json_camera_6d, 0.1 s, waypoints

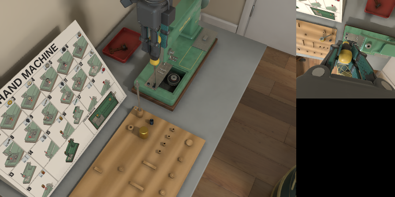R 18 -147 825, 1 58 82, 56 -68 47, 28. Base. Camera 840, -1 -57 -82
{"arm": {"position": [0.018, -0.147, 0.825], "rotation": [-0.828, -0.450, 0.334, 0.560, -0.680, 0.472], "gripper": 0.028}, "base": [0.000, 0.000, 0.000]}

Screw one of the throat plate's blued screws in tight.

{"arm": {"position": [0.018, -0.147, 0.826], "rotation": [-0.943, -0.266, 0.201, 0.333, -0.771, 0.543], "gripper": 0.000}, "base": [0.000, 0.000, 0.000]}
